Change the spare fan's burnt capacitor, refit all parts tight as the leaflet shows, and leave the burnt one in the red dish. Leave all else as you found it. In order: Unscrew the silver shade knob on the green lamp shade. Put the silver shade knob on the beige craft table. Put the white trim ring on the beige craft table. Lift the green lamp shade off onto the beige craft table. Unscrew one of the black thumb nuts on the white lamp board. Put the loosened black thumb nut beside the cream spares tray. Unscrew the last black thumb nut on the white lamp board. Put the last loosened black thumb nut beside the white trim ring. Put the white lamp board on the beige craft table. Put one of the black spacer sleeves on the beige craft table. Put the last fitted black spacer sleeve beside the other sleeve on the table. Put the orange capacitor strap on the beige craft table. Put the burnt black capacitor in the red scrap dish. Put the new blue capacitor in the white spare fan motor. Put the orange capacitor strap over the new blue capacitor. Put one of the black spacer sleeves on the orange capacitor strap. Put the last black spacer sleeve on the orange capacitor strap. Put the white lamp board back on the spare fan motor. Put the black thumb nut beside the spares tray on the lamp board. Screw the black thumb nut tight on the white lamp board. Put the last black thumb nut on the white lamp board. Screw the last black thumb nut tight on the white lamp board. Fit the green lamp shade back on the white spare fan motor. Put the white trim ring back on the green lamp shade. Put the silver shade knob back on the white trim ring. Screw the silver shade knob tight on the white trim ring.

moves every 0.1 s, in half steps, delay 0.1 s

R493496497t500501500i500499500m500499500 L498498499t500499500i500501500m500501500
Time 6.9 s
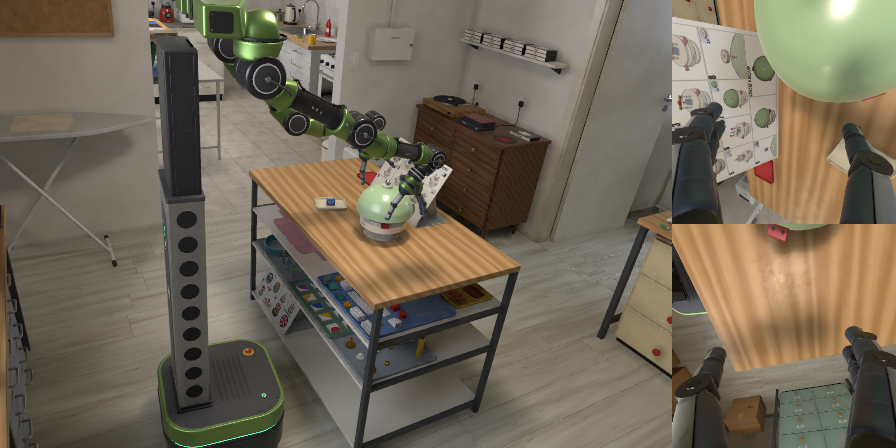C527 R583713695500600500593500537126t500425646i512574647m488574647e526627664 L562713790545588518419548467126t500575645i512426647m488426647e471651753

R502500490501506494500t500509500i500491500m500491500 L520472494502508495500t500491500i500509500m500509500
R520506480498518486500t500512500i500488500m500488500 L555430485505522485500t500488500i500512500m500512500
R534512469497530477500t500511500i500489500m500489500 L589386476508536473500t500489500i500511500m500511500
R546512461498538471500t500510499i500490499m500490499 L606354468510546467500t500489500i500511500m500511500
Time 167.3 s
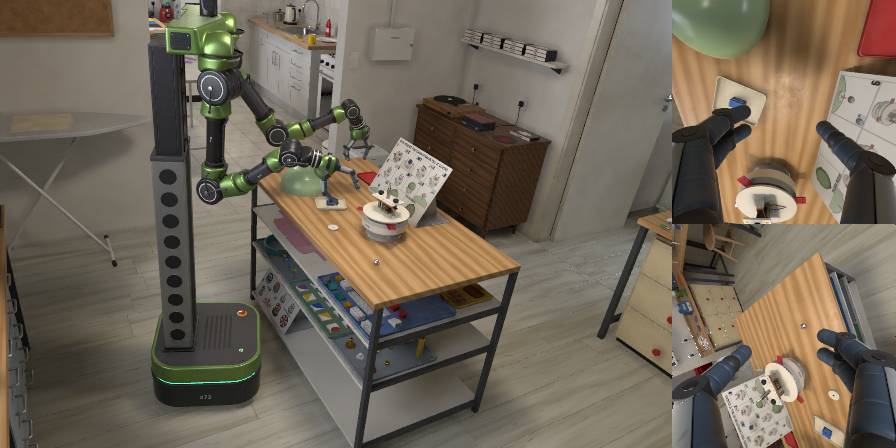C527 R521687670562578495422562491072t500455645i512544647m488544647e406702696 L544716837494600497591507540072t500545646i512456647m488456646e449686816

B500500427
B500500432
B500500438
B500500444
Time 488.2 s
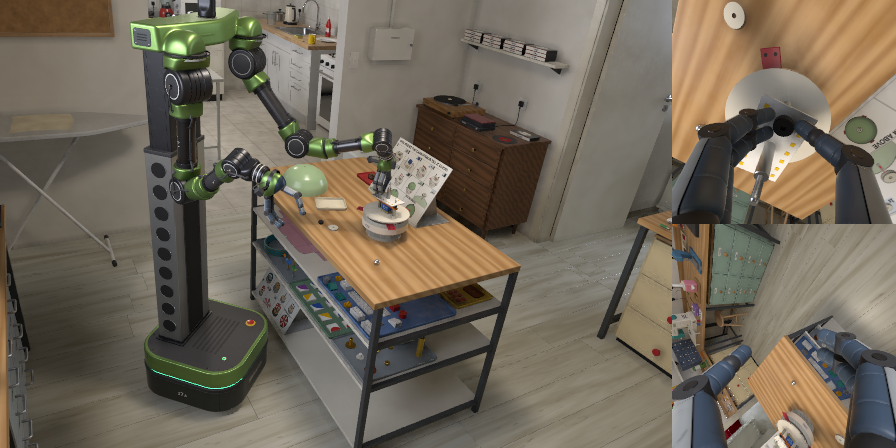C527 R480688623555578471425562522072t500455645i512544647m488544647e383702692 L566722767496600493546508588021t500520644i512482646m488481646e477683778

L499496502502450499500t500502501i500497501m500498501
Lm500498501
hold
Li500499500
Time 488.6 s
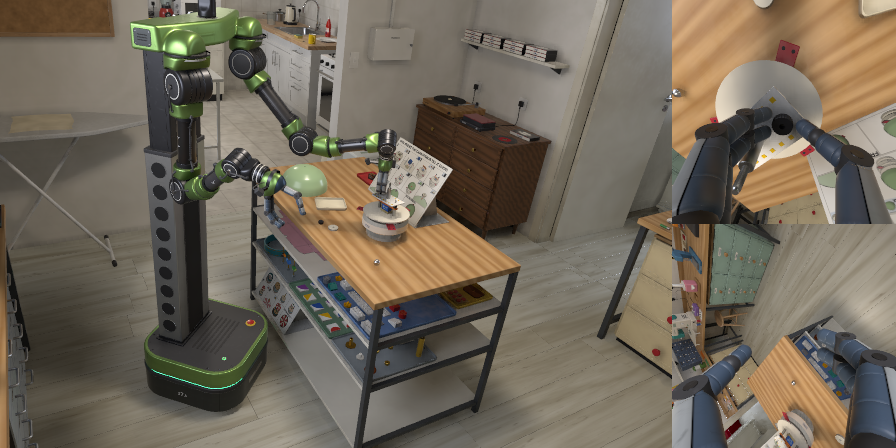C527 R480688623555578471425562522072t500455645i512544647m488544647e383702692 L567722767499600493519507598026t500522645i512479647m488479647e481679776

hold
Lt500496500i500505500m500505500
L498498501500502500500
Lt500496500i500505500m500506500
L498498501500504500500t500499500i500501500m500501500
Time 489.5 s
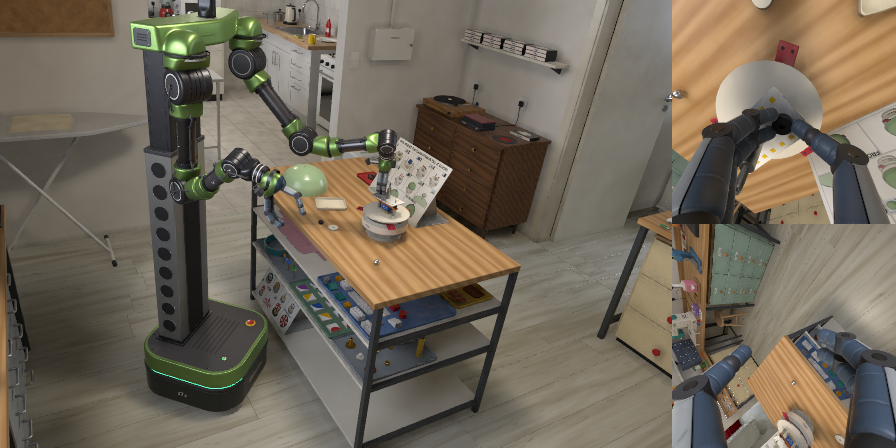C527 R480688623555578471425562522072t500455645i512544647m488544647e383702692 L567722767498600493521507598014t500516644i512485646m488485646e481679776

L499498498500600500500t500489496i500508497m500509497
L499498498500636500500t500488495i500509496m500510496
L499496498499654498500t500486494i500511496m500511496
L499496498499660498500t500484493i500512496m500513495
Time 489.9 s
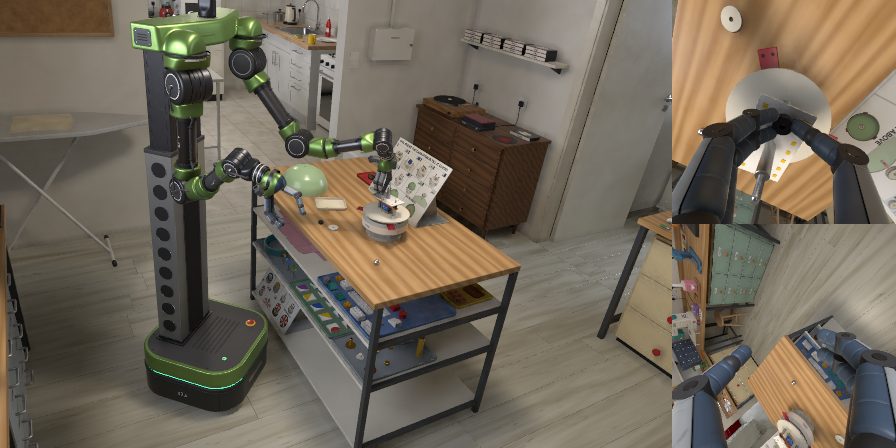C527 R480688623555578471425562522072t500455645i512544647m488544647e383702692 L567722766494600494566508575013t500516644i512486645m488486646e477683778

L499496496499654496500t500482492i500513495m500514495
L499496498499614496500i500512495m500513495
Li500511495
L498496499499530496500m500512495
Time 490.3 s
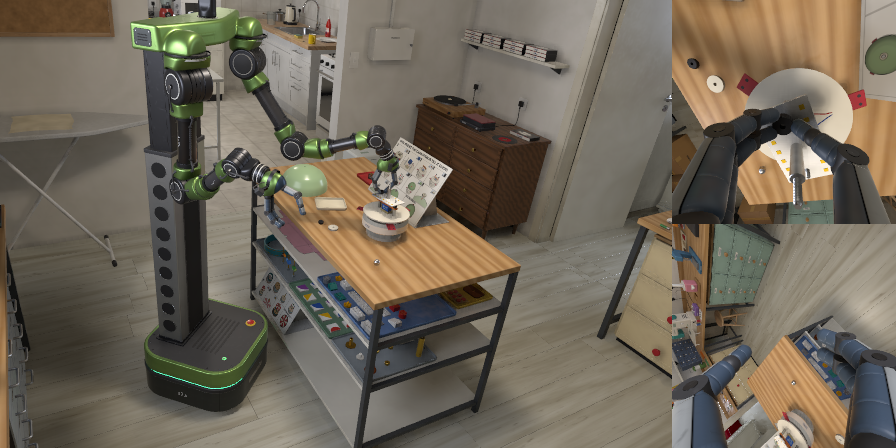C527 R480688623555578471425562522072t500455645i512544647m488544647e383702692 L567722766492600500599508510013t500516644i512487646m488486646e472687782

Lt500483493i500511496
hold
hold
Lt500484493
Lt500488496i500508497m500509497
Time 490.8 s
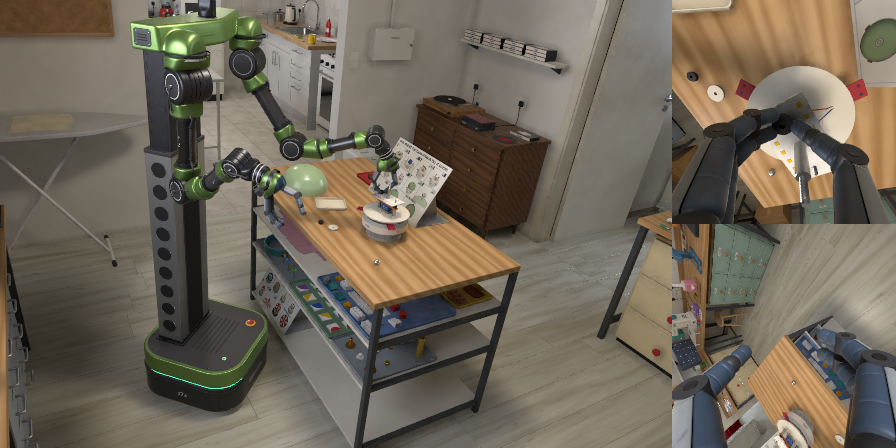C527 R480688623555578471425562522072t500455645i512544647m488544647e383702692 L567722766493600500600507502013t500516644i512486646m488486646e471688783

L496496501500498500500t500496499i500503499m500503499
L496498501500488500500t500501500i500499500m500499500
L496498501500450500500t500502500i500498500m500498500
L496498501501406502500t500503500i500497500m500497500
L497498503500372500500i500496500m500497500
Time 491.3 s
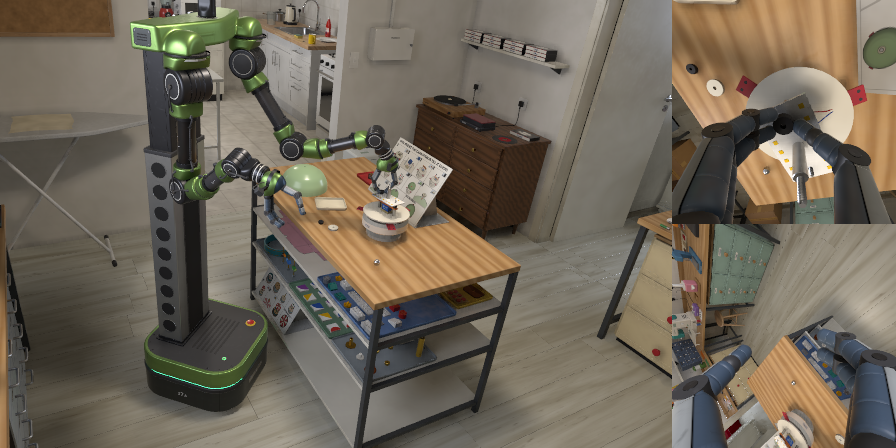C527 R480687623555578471425562522072t500455645i512544647m488544647e383702692 L567722766493600499599507515018t500519645i512484646m488484646e471688782

L497498503500354500500t500501499i500497500
L499498502501348498500
L499498502502352499500t500500499
L501496502504384499500
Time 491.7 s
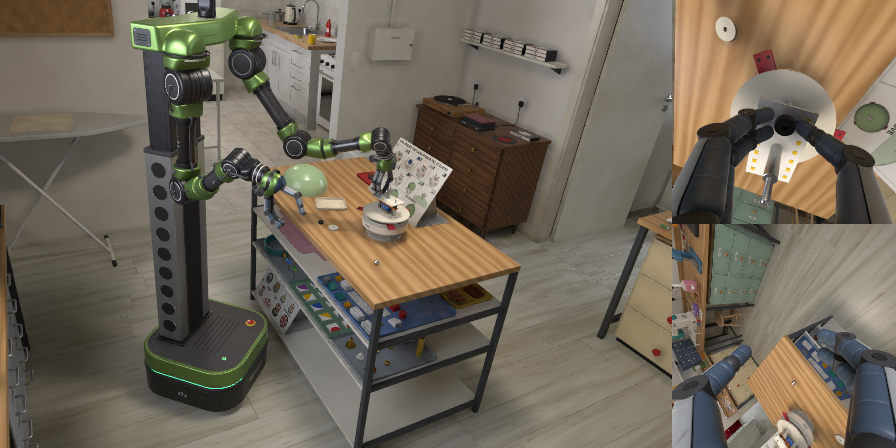C527 R480688623555578471425562522072t500455645i512544647m488544647e383702692 L566722766495600493560509580022t500521644i512481646m488482646e475684778

L501496504504424499500
L499496502502458499500t500500501i500498500m500498500
Lt500501501m500497500
L498498501500490500500i500498500
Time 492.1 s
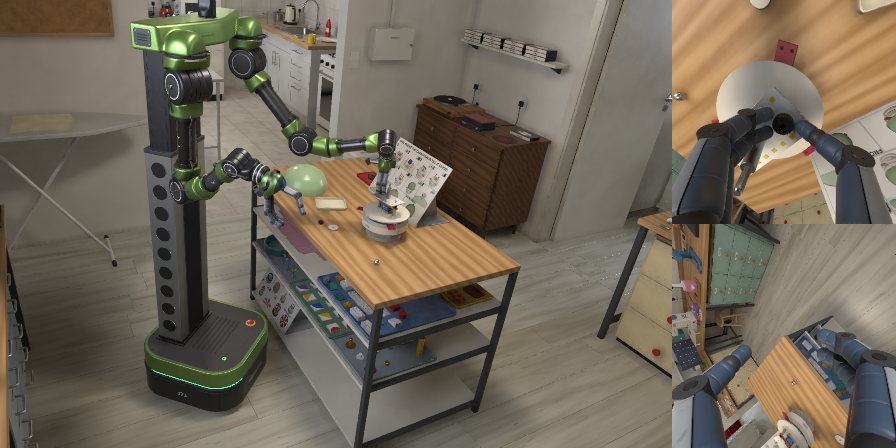C527 R480688623555578471425562522072t500455645i512544647m488544647e383702692 L567722767499600493521507597023t500521644i512480646m488481646e481679776

L498498501t500501501
hold
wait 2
L499498502500502500500t500495500i500504500m500505500
L497500503
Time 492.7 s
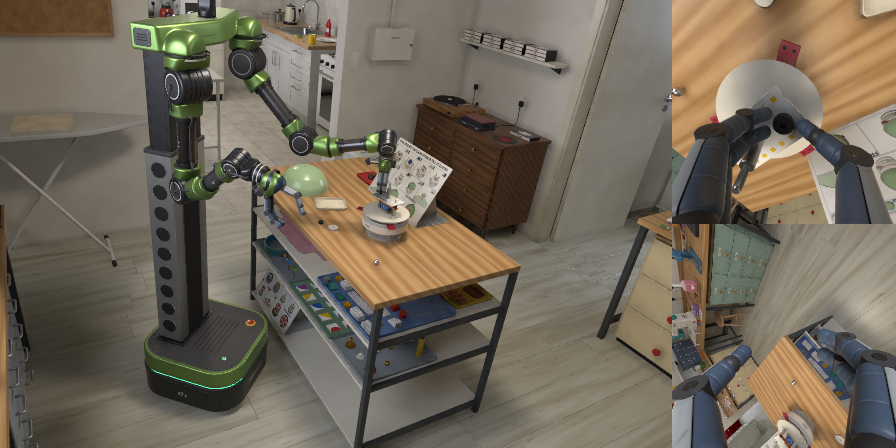C527 R480688623555578471425562522072t500455645i512544647m488544647e383702692 L567722767499600493518507598026t500522646i512479646m488479646e481679776

L497500503500504500500t500495500
Lt500496500i500504500m500504500
L499498502500504500500t500495498i500502499m500503499
L498498501500512500500t500487494i500509497m500510496
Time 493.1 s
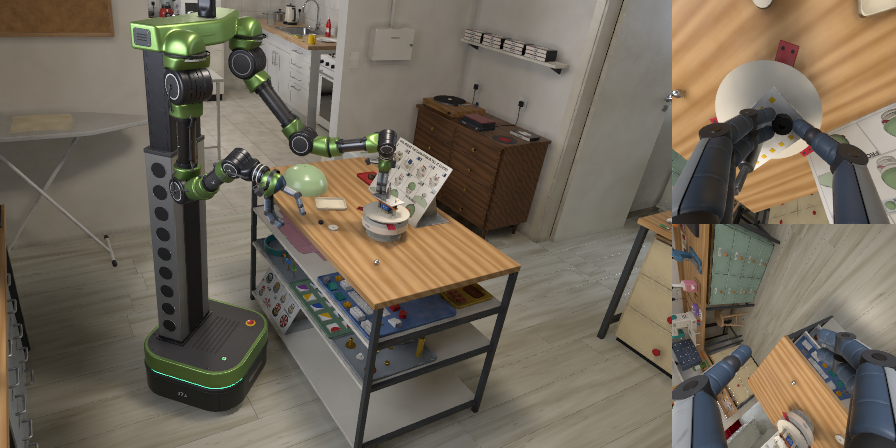C527 R480688623555578471425562522072t500455645i512544647m488544647e383702692 L567722767499600493520507598017t500518646i512483646m488483647e481679776

L500500500498552501500t500480490i500514494m500516493
L499498498498600501500t500483492i500513495m500514494
L499498498500636500500t500482492i500513495m500515494
L499498498499654498500t500482492i500514495
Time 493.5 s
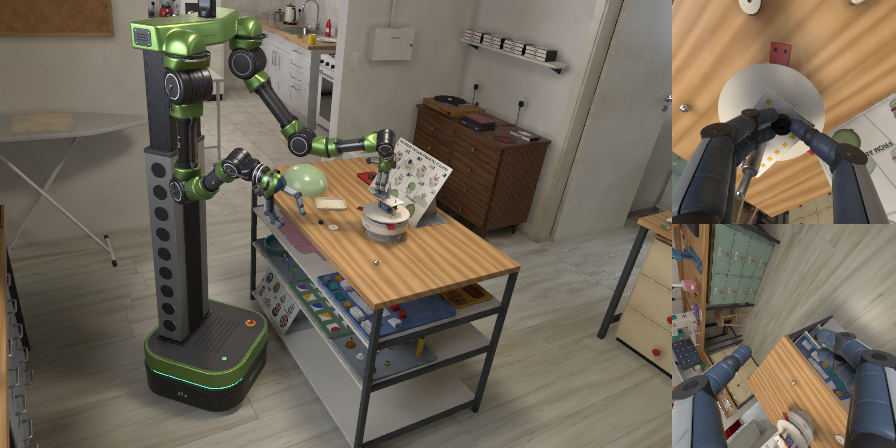C527 R480688623555578471425562522072t500455645i512544647m488544647e383702692 L567722767496600493540508591013t500515644i512485645m488485646e479681777

L497498497499660498500t500481491m500516494
L497496497499654496500i500513495
L498496499501614496500
L498496499501568496500
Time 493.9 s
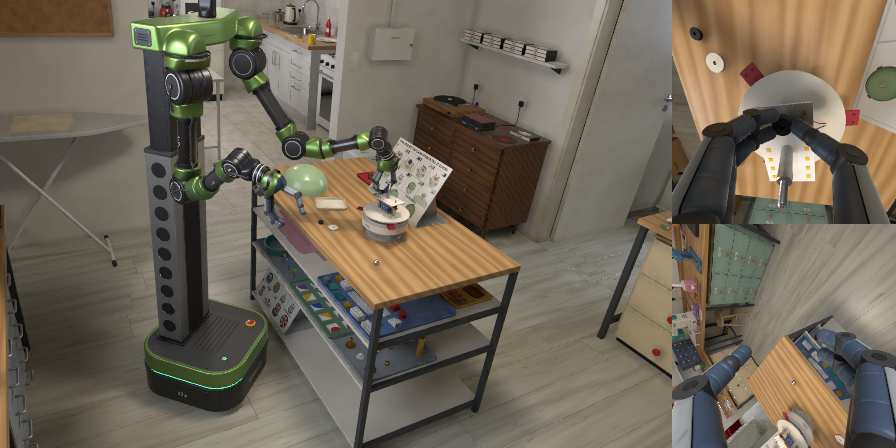C527 R480688623555578471425562522072t500455645i512544647m488544647e383702692 L567722766491600497595509531013t500516644i512486645m488485646e473686781

L496496501499530496500t500481492i500511496m500514495
hold
hold
Lt500483493m500513495
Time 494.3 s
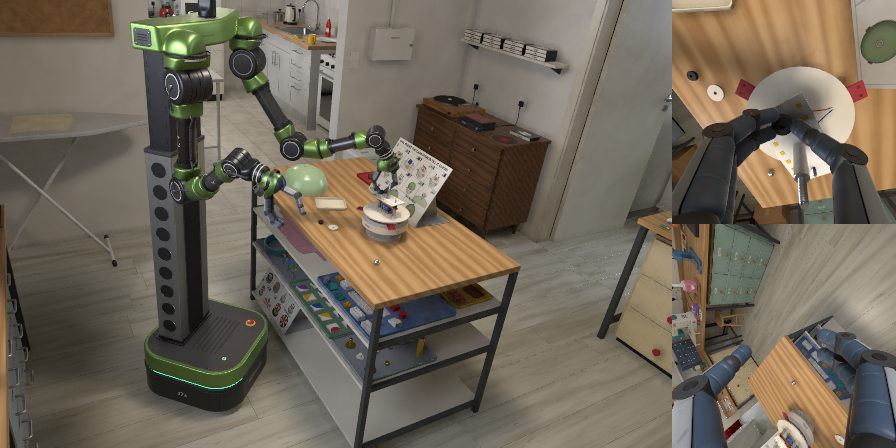C527 R480688623555578471425562522072t500455645i512544647m488544647e383702692 L567722766493600500600507503013t500516644i512486645m488485646e471688783

Lt500487495i500508497m500510496
L496498501500498500500t500496499i500503499m500504499
L496498501500490500500t500501500i500499500m500499500
L496498501501460502500t500502500i500498500m500498500
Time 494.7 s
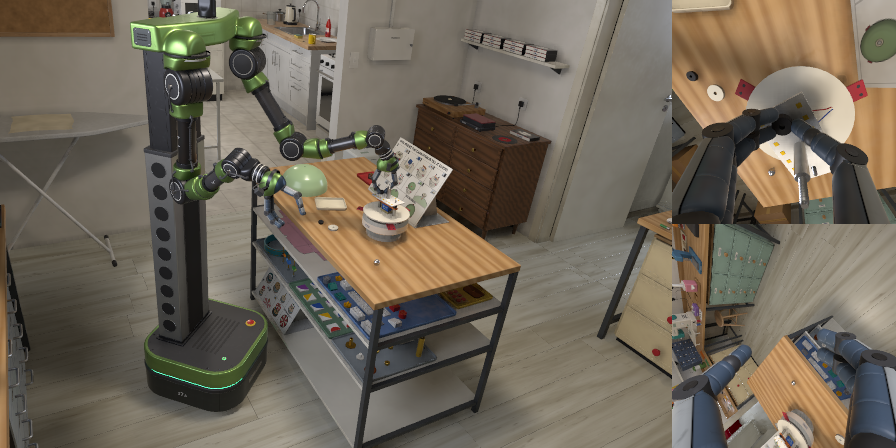C527 R480688623555578471425562522072t500455645i512544647m488544647e383702692 L567722766493600500600507503014t500517645i512485646m488485646e471688783

L497500503501424502500t500502500i500497500m500497500
L497500503500396500500t500502499i500496500m500497500
L497498503502384499500i500497500m500497500
L498496501502378499500t500501499
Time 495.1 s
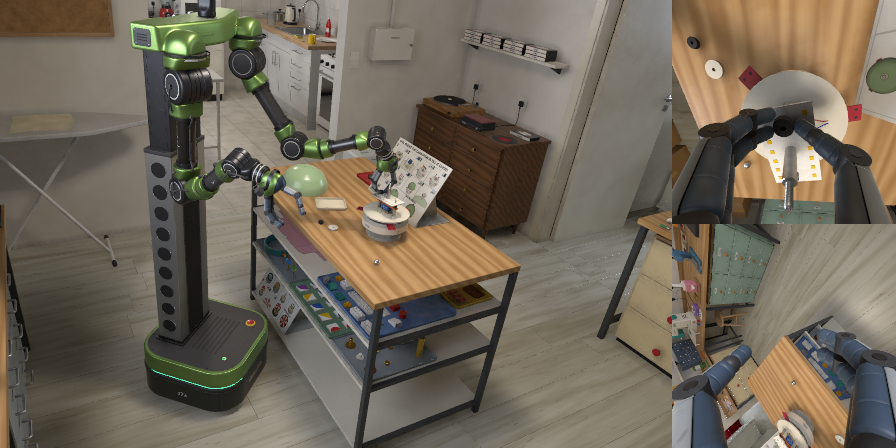C527 R480688623555578471425562522072t500455645i512544647m488544647e383702692 L566722767493600496591508541021t500520645i512482646m488481646e472687781

L498496501502378499500t500501500i500499500m500498500
L499498502502376499500t500502501i500498501
L499498502502382499500
L499496502502414499500i500498501m500499500
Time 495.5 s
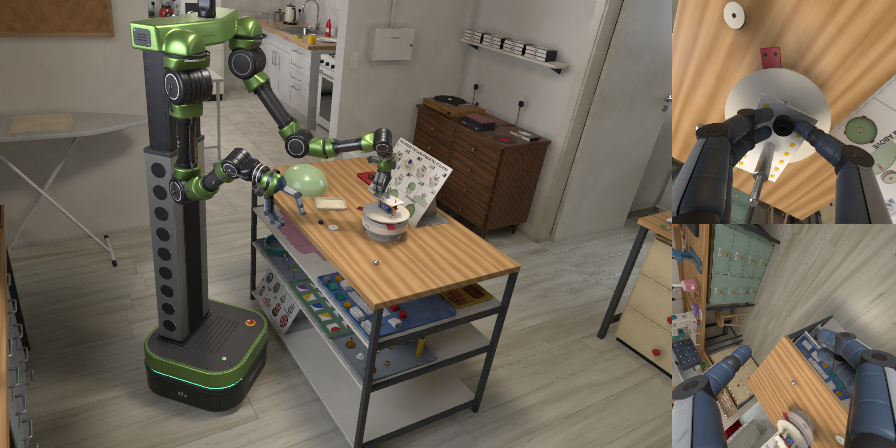C527 R480688623555578471425562522072t500455645i512544647m488544647e383702692 L566722767496600493546508588024t500521645i512480646m488479646e477683778

L499496502502450499500
Lt500501500
Li500499500
hold
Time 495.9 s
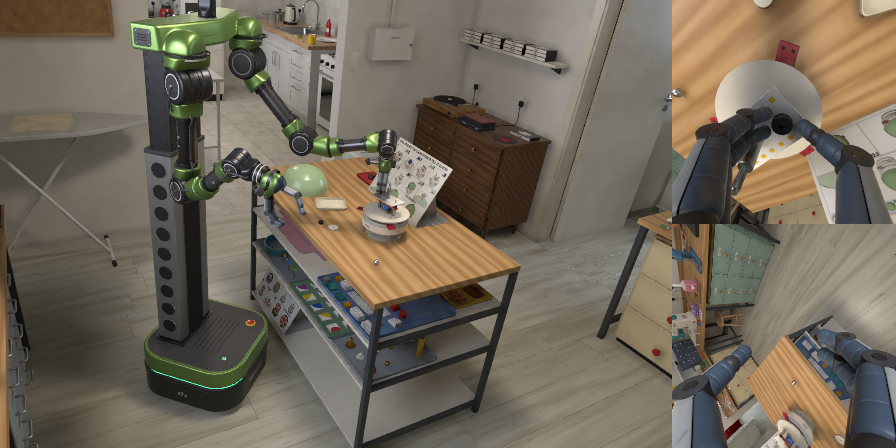C527 R480688623555578471425562522072t500455645i512544647m488544647e383702692 L567722767499600493519507598026t500522645i512479647m488479646e481679776

hold
L498500501500502500500t500497500i500505500m500504500
Lt500496500
L498498501500504500500i500505500m500505500
L498498501500504500500t500496500i500504500m500504500
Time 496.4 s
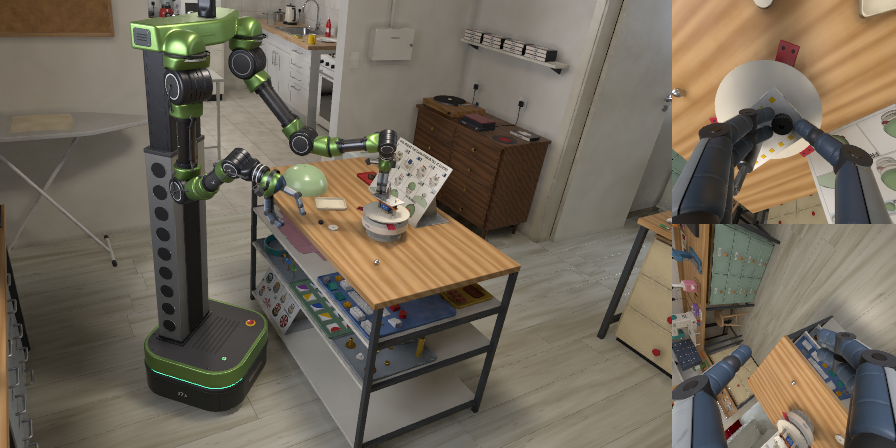C527 R480688623555578471425562522072t500455645i512544647m488544647e383702692 L567722767498600493519507598021t500520645i512482647m488482646e481679776

L498498501500504500500t500501500i500501500m500501500
L498498501500512500500t500494498i500506498m500505498
L498498501500552500500t500487494i500512495m500511496
L500498500500600500500t500479490i500517492m500516493
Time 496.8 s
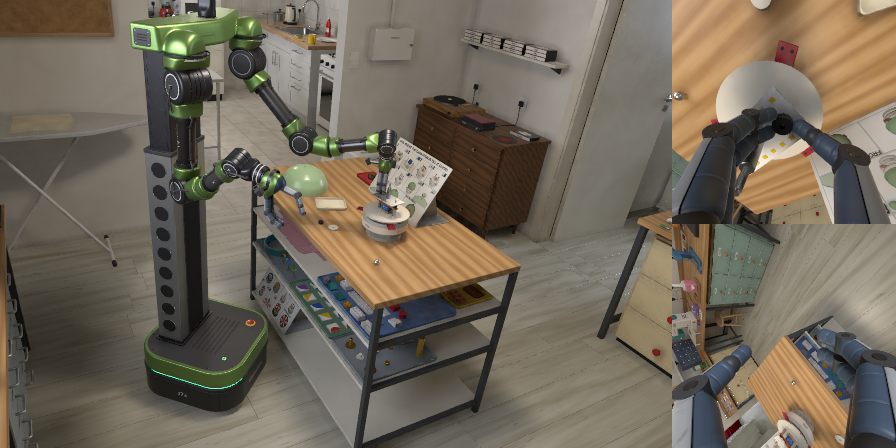C527 R480688623555578471425562522072t500455645i512544647m488544647e383702692 L567722767498600493523507597016t500517645i512485646m488484646e481679776

L500498500499636498500
L500498500499654498500t500480491i500516493m500516493
L498496499499660498500t500479490i500517493m500517493
L498496499499654496500t500478490m500518493
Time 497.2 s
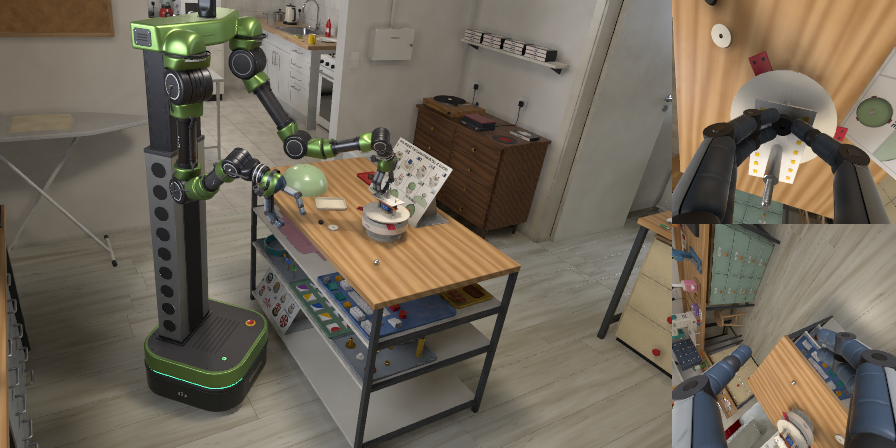C527 R480688623555578471425562522072t500455645i512544647m488544647e383702692 L567722766493600495580509559012t500516644i512487645m488486645e475684779

L498496501499614496500i500517493m500517493
L498496501
hold
Lt500480490i500516493m500516493
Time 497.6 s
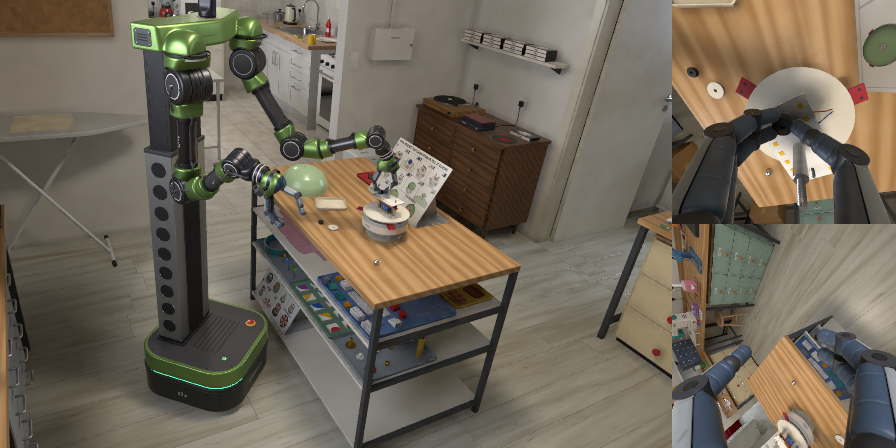C527 R480688623555578471425562522072t500455645i512544647m488544647e383702692 L567722766492600500600508505012t500516644i512487646m488486646e471688782

hold
Lt500481491
Lt500485494i500512495m500512495
Lt500495499i500504499m500504499
L496496501500492500500t500501500i500499500m500499500
L497498503500460500500t500502500i500498500m500498500
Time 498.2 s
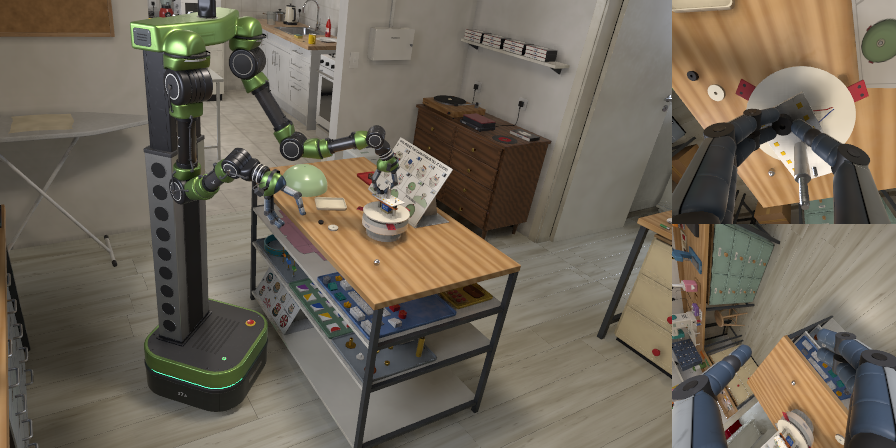C527 R480688623555578471425562522072t500455645i512544647m488544647e383702692 L567722766493600500600507503014t500517644i512486646m488485646e471688783

L497498503500424500500t500503500i500497500m500497500
L497500503500396500500
L499500502500384500500i500498500
L499498502502378499500
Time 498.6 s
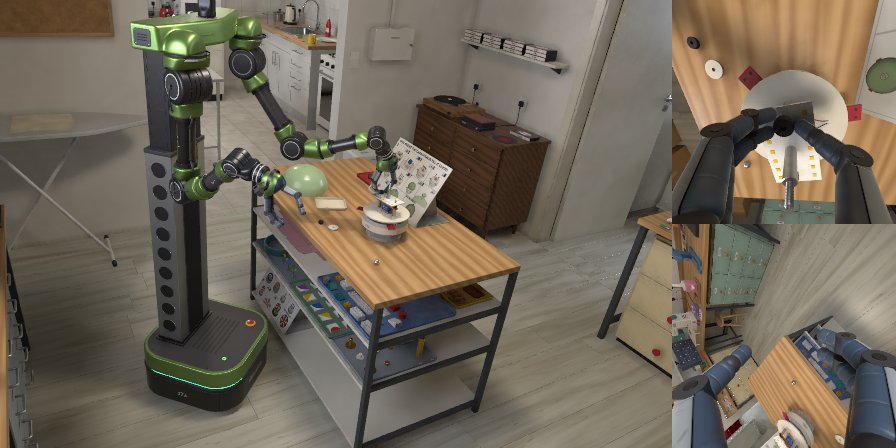C527 R480688623555578471425562522072t500455645i512544647m488544647e383702692 L566722767493600496591508541020t500520644i512483646m488482646e472687781

L499496502502378499500i500497500m500498500
L499496502502376499500t500501500i500496500m500497500
L498496501502382499500t500502500
L499496502502414499500t500502501
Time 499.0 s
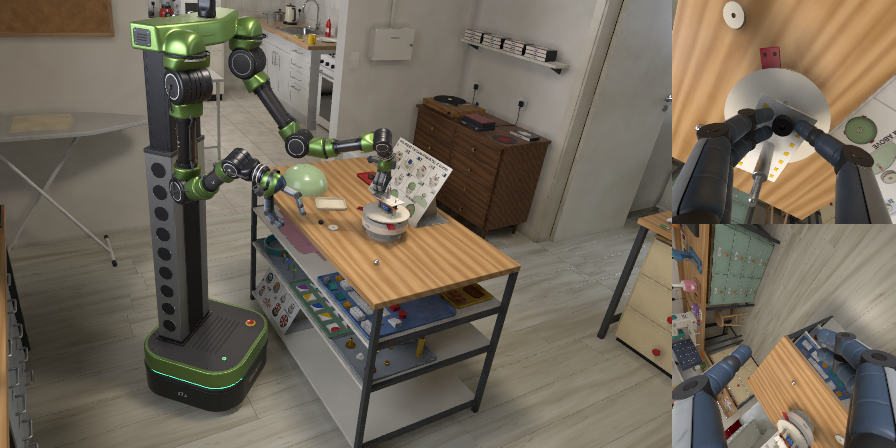C527 R480688623555578471425562522072t500455645i512544647m488544647e383702692 L567722767496600493546508588023t500521644i512480646m488480646e477683778

L499498502502450499500
Lt500501501i500499501
hold
hold
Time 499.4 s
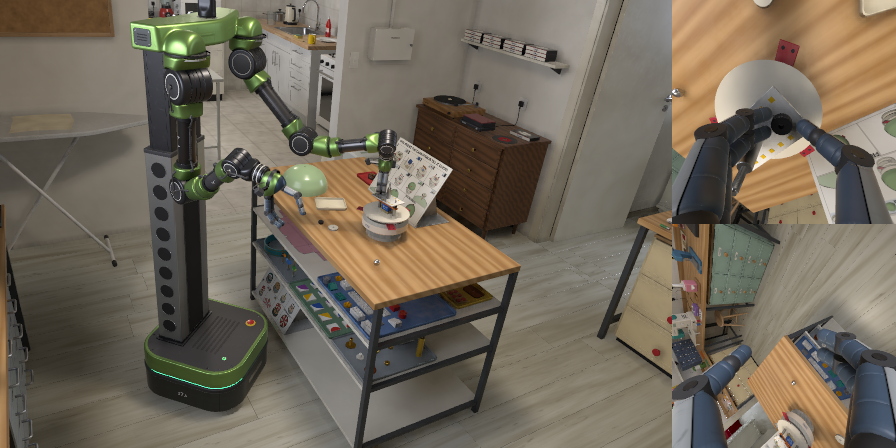C527 R480688623555578471425562522072t500455645i512544647m488544647e383702692 L567722767499600493519507598027t500523645i512479647m488479646e481679776

hold
L498498501500502500500t500496500i500505500m500503501
Lt500495500i500506500m500504501
L498498501500504500500t500495500i500506500m500505500
L496498501500504500500t500499499i500502499m500502499
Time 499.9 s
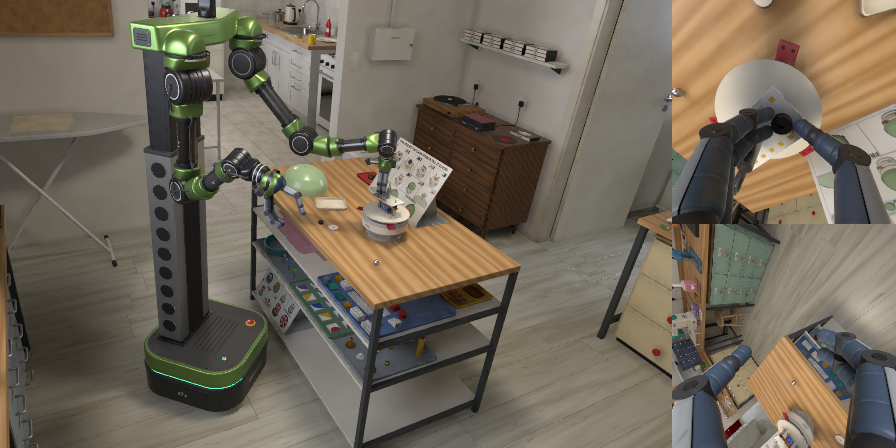C527 R480688623555578471425562522072t500455645i512544647m488544647e383702692 L567722767499600493519507598020t500519645i512482647m488481647e481679776

L496498501500504500500t500494498i500506498m500505498
L498498501500512500500t500489496i500510497m500509497
L498498501500552500500t500486495i500512496m500511496
L499498498500600500500t500486494m500511496
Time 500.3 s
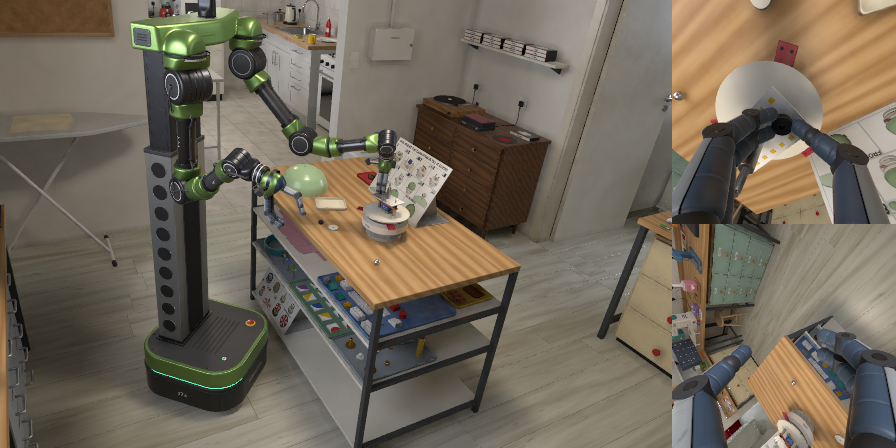C527 R480688623555578471425562522072t500455645i512544647m488544647e383702692 L567722767498600493523507597014t500516645i512485646m488484646e481679776

L499498498500636500500i500511495m500511496
L499498498499654498500t500485494i500512495m500512496
L498498499499660498500t500484493i500512495
L498496499499654496500t500483493i500512495m500512495
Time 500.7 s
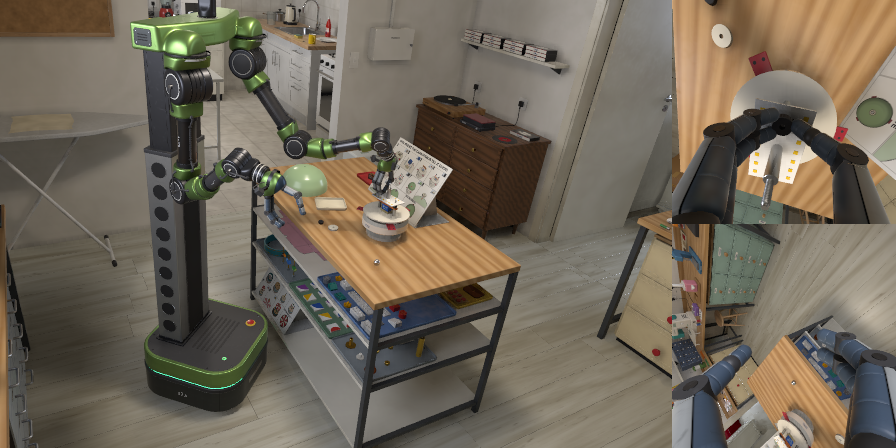C527 R480688623555578471425562522072t500455645i512544647m488544647e383702692 L567722766493600495580509559013t500516644i512486646m488485646e475684779

L498496499499614496500t500484493
L498496499499566496500i500511496m500511496
hold
hold
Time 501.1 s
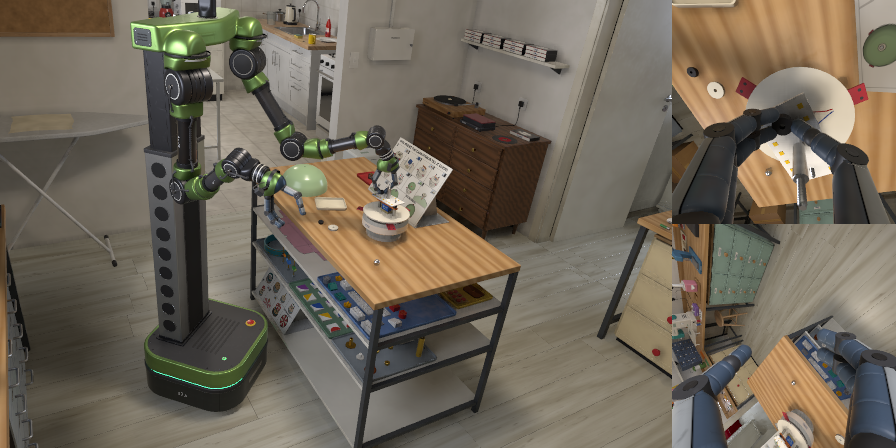C527 R480688623555578471425562522072t500455645i512544647m488544647e383702692 L567722766492600500600508505013t500516644i512486646m488486646e471687782

hold
Lt500485494
Lt500489496i500508497m500508497
L496498501500498500500t500496499i500503499m500503499
L496498501500490500500t500501500i500499500m500499500
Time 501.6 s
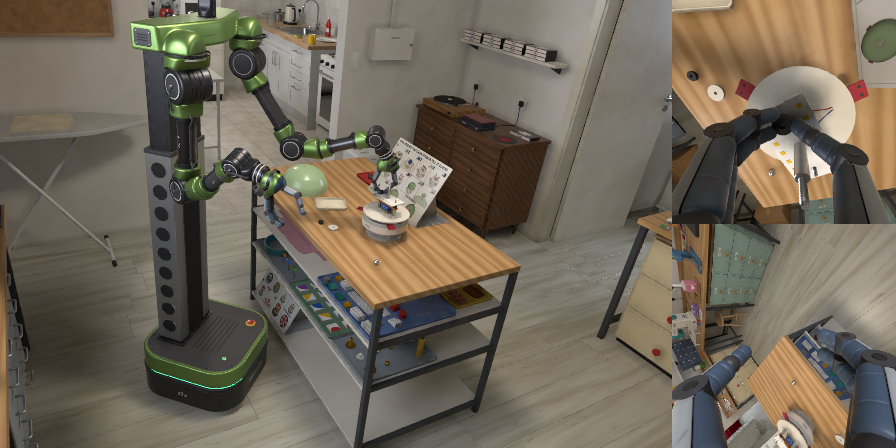C527 R480688623555578471425562522072t500455645i512544647m488544647e383702692 L567722766493600500600507502013t500516644i512486646m488485646e471688783

L496498501500460500500t500502500i500498500m500498500
L497498503500426500500t500503500i500497500m500497500
L497498503500398500500t500503500i500496500m500496500
L497498503500384500500t500502499m500497500
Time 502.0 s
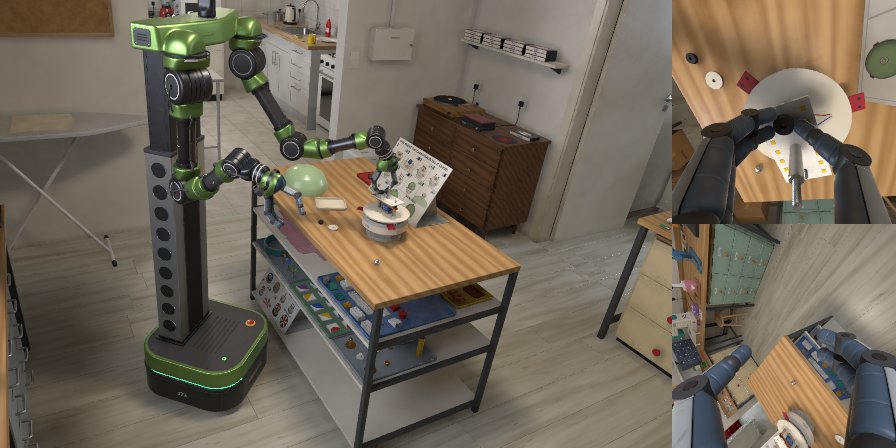C527 R480688623555578471425562522072t500455645i512544647m488544647e383702692 L567722766493600498596508526019t500520645i512484646m488483646e472687782

L499496502502378499500
L499498502502376499500i500497500m500498500
L499498502502376499500t500501501
L499498502502382499500
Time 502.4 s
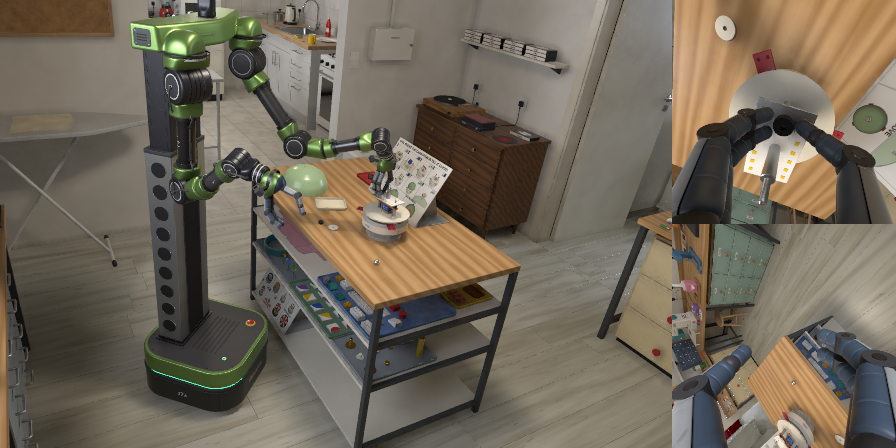C527 R480688623555578471425562522072t500455645i512544647m488544647e383702692 L566722767495600493560508579024t500521644i512480646m488480646e476684778

L499496502502414499500t500501501m500499500
Li500499500
hold
hold
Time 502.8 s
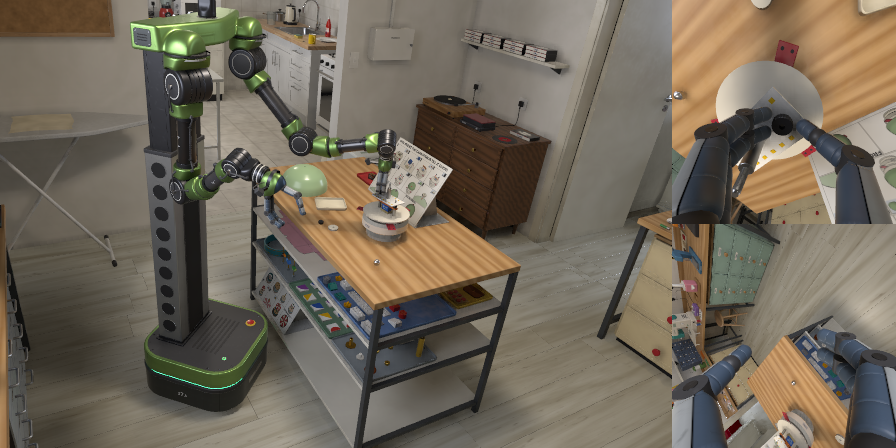C527 R480688623555578471425562522072t500455645i512544647m488544647e383702692 L567722767499600493520508598026t500522645i512479646m488479646e481679776

hold
hold
Lt500496500i500504500m500504500
L498498501500502500500
Lt500496500i500505500m500504500
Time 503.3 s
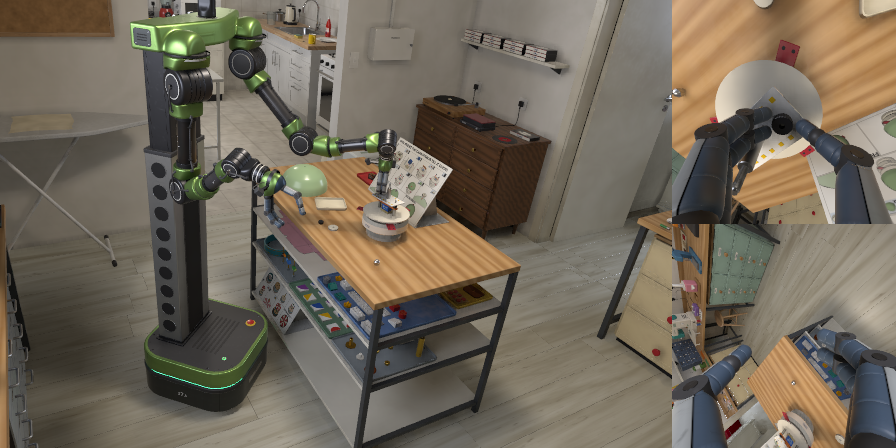C527 R480688623555578471425562522072t500455645i512544647m488544647e383702692 L567722767499600493519507598023t500521645i512480646m488480646e481679776

L498498501500504500500t500496500i500505500m500504500
L498500501500504500500t500496499i500503499m500503499
L498500501500512500500t500486494i500510496m500511496
L498500501500552500500t500478489i500517493m500518493
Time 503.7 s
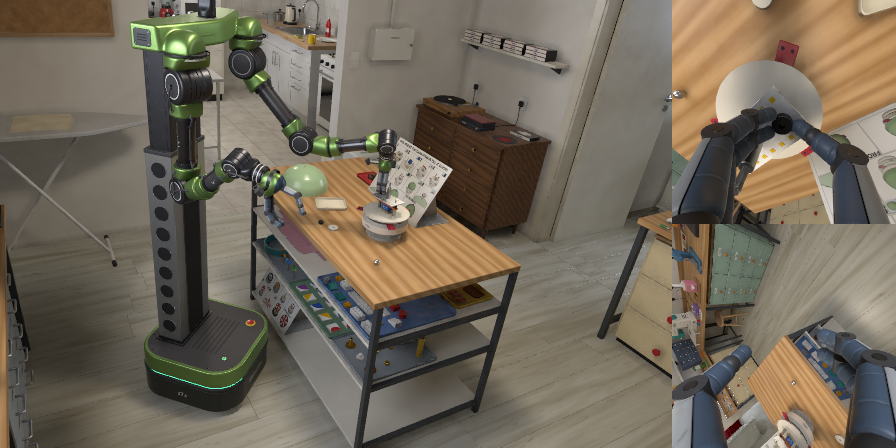C527 R480688623555578471425562522072t500455645i512544647m488544647e383702692 L567722767498600493521507598016t500517645i512484646m488484646e481679776

L499498498500600500500t500478489i500517493m500517493
L499498498500636500500t500479490
L498498499499654498500t500480491
L498498499499660498500i500515494m500515494
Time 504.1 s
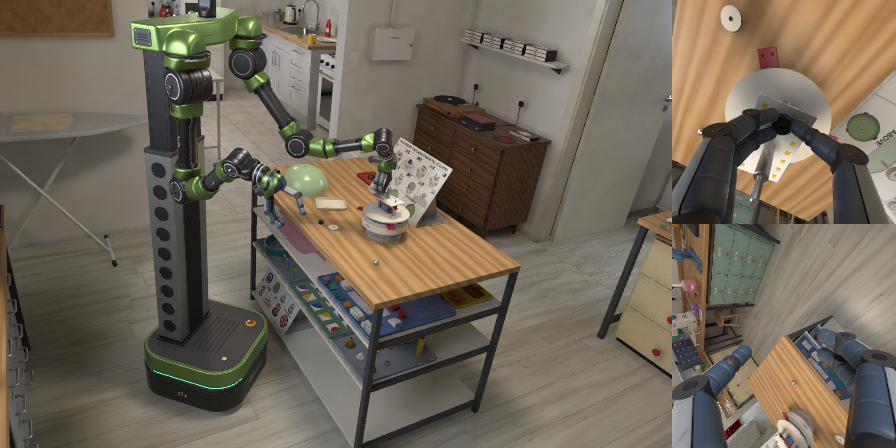C527 R480688623555578471425562522072t500455645i512544647m488544647e383702692 L567722767494600494565509575012t500515644i512486645m488486646e477683778

L497496497499654496500i500514494
L498496499499614496500t500480491m500514494
L496496499499568496500
hold
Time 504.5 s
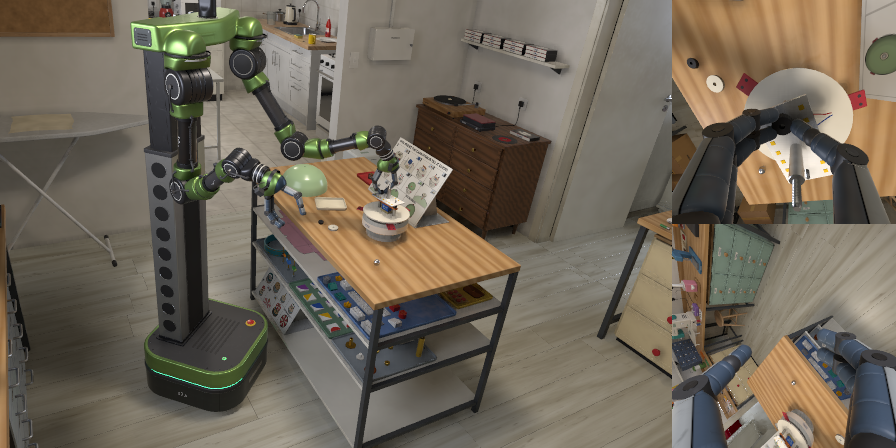C527 R480688623555578471425562522072t500455645i512544647m488544647e383702692 L567722766492600499599508510012t500516644i512486645m488486645e472687782

L496498501499510498500t500481492i500513495m500514495
hold
hold
L496498501500498500500t500486494i500510496m500510496
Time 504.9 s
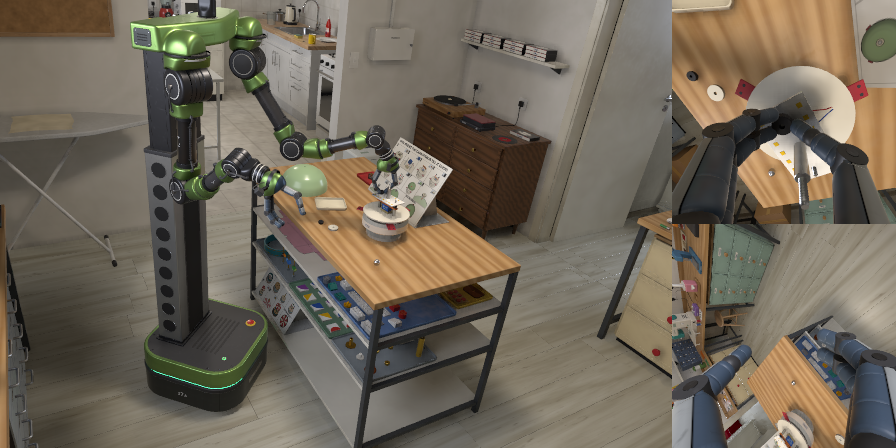C527 R480688623555578471425562522072t500455645i512544647m488544647e383702692 L567722766493600500600507502012t500516644i512486646m488486646e471688783

L496498501500490500500t500495498i500503499m500504499
L496498501500460500500t500501500i500499500m500499500
L495498503500424500500t500502500i500498500m500498500
L495498503500398500500t500502500i500497500m500497500
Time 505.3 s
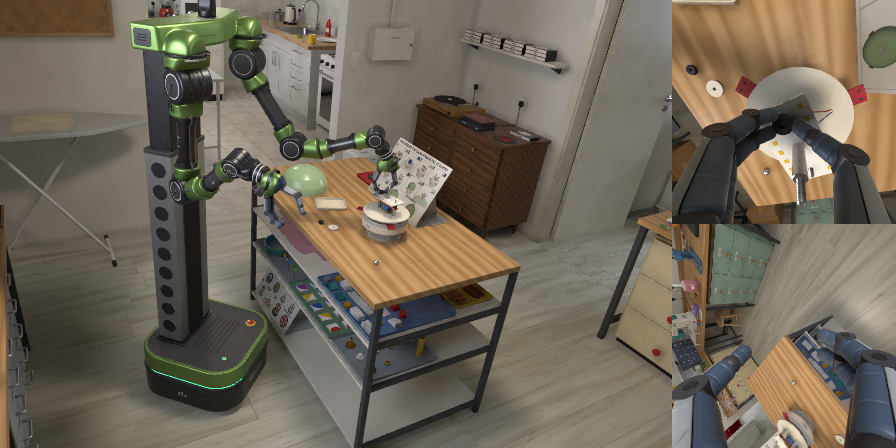C527 R480688623555578471425562522072t500455645i512544647m488544647e383702692 L567722766493600499599507513016t500518645i512485646m488484646e471688782

L497498503500384500500t500502500i500497500m500497500
L499498502502378499500
L499498502502376499500t500500499
L499498502502376499500i500499500
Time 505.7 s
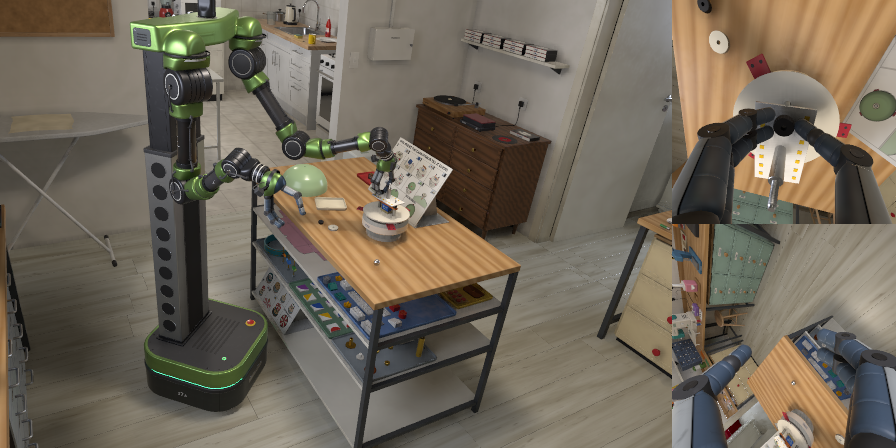C527 R480688623555578471425562522072t500455645i512544647m488544647e383702692 L566722767494600494573508568021t500520645i512482646m488481646e474685779

L498498501502382499500t500501500i500498500m500498500
L499496502502414499500t500502501i500497500
Lm500498500
Lt500502501i500498501
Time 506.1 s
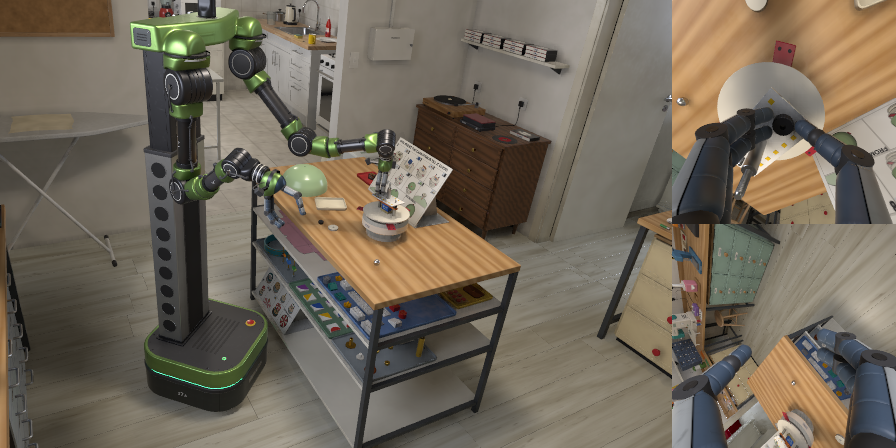C527 R480688623555578471425562522072t500455645i512544647m488544647e383702692 L567722767498600493523508597024t500521645i512480646m488480646e480680776

hold
L496498501500498500500m500499500
hold
hold
Lt500496500i500504500m500504500
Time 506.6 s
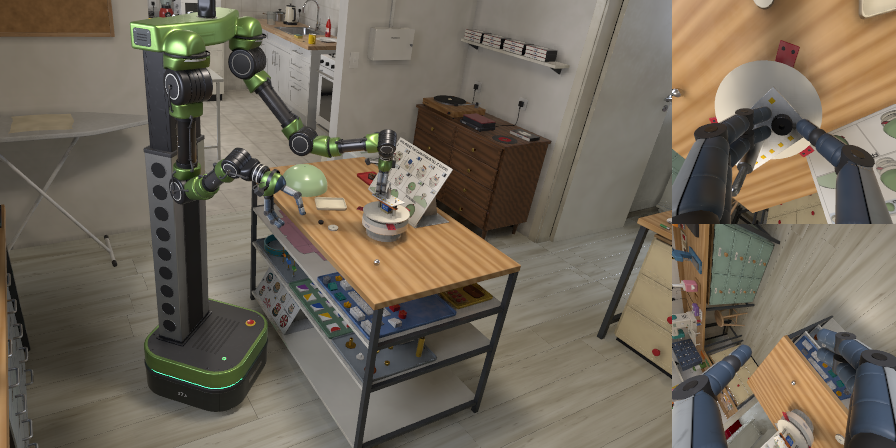C527 R480688623555578471425562522072t500455645i512544647m488544647e383702692 L566722767499600493518507598027t500523645i512478647m488479646e481679776

L498498501500502500500i500505500
L498498501500504500500t500495500i500505500m500504500
Lt500496500i500505500m500504500
L498498501500504500500t500496499i500503499
L500498500500512500500t500487495i500510496m500510497
